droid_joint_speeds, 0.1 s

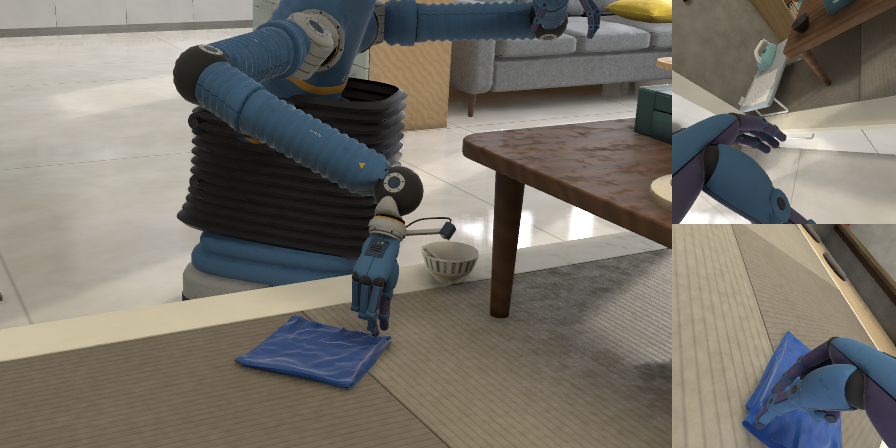R joints 81 95 -69 82 57 -72 96, 558 -1009 37, 0 0 -100, -11 -99 0, 11, tips 16 20 145, 16 57 141, 6 36 79, -9 32 69. L joints 120 21 -58 114 62 -116 76, 703 -28 426, 0 0 -100, -100 0 0, 116, tips 15 27 139, 23 -111 142, 6 -111 142, -10 -112 137. Torso joints 9. Camera 992 -2520 749, -31 90 -32, 94 33 2

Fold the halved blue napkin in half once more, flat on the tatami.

[-0.01, 0.00, 0.00, 0.03, -0.01, -0.01, 0.04, 0.93, 0.000, 0.027, 0.000, 0.002, -0.016, -0.004, 0.010, 0.001, -0.027, 0.003, 0.000, -0.037, 0.00, 0.00, 0.00, 0.00, 0.00, 0.00, 0.00, 0.00, 0.000, 0.000, 0.000, 0.000, 0.000, 0.000, 0.000, 0.000, 0.000, 0.000, 0.000, 0.000, 0.000]
